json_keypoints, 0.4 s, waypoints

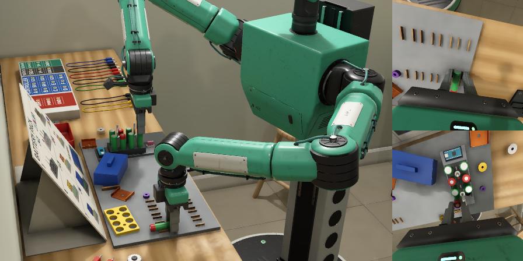R 480 -212 948, 0 0 -100, -37 -93 0, 17. L 611 150 876, 0 0 -100, 31 95 0, 27. Camera 1294 1138 1767, -53 -71 -46, -81 59 3
{"right": {"points": [479.6, -212.0, 1068.4, 486.6, -195.1, 948.4, 472.8, -229.3, 948.4]}, "left": {"points": [611.1, 150.4, 995.8, 618.0, 172.7, 875.8, 603.7, 128.0, 875.9]}}

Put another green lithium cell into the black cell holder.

{"right": {"points": [479.3, -212.0, 1060.4, 483.1, -202.9, 940.4, 475.7, -221.5, 940.4]}, "left": {"points": [611.5, 150.6, 995.7, 618.4, 172.8, 875.6, 604.0, 128.1, 875.7]}}
